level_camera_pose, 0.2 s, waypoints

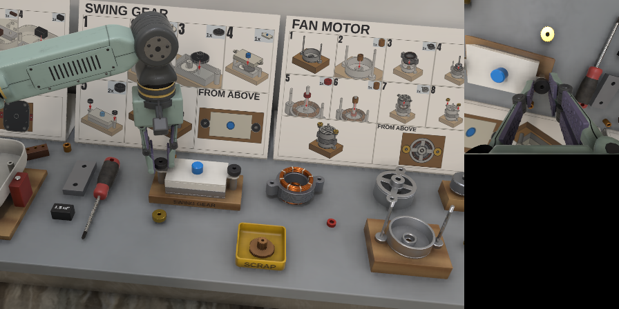R -107 608 743, 0 100 1, -98 0 -18, 24. Camera 686, 3 62 78, 100 -5 0
R473652436500600501402500482024

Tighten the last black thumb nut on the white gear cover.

R473652436500600500407500536015
